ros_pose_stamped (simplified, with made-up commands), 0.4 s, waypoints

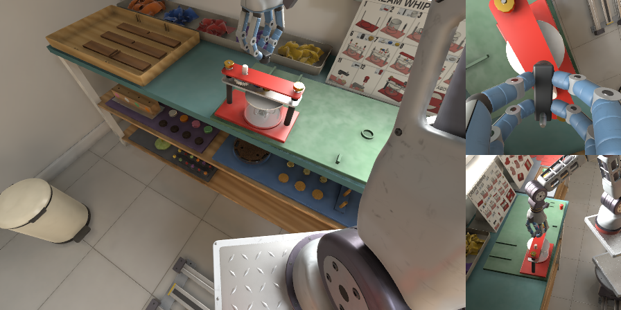R 807 74 242, -5 -3 -100, -53 85 0, 16, tips 18 -15 146, 18 16 146, -18 15 145, -18 -17 146. Head -5 56. Camera 301 184 534, 55 -5 -83, -9 -100 0
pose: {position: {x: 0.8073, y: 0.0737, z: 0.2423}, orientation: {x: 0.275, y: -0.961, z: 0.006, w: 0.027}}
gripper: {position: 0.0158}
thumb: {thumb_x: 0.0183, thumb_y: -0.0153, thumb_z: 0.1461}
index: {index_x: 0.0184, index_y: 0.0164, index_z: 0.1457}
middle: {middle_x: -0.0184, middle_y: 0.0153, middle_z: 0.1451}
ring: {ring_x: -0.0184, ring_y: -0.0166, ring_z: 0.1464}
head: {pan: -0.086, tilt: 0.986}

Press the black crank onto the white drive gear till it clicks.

pose: {position: {x: 0.8366, y: 0.1178, z: 0.2356}, orientation: {x: 0.471, y: -0.882, z: 0.000, w: 0.009}}
gripper: {position: 0.0011}
thumb: {thumb_x: 0.0183, thumb_y: 0.0055, thumb_z: 0.1362}
index: {index_x: 0.0184, index_y: -0.0124, index_z: 0.1309}
middle: {middle_x: -0.0184, middle_y: -0.0117, middle_z: 0.1313}
ring: {ring_x: -0.0184, ring_y: 0.0110, ring_z: 0.1335}
